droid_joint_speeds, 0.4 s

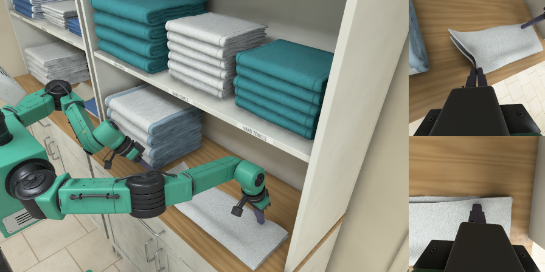R joints 99 53 -118 56 102 -60 5, 588 -481 22, 29 -6 -96, -7 -100 4, 0. L joints 95 22 -105 122 49 -58 105, 441 -128 83, 45 -44 -78, -26 -90 35, 4. Torso joints 679. Camera -37 -865 810, 58 60 -55, 72 -69 0

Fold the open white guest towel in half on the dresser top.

[0.17, 0.02, -0.10, 0.06, 0.04, -0.07, 0.02, 1.00, 0.00, 0.01, 0.00, 0.01, 0.00, 0.00, 0.01, 0.92, -0.003]
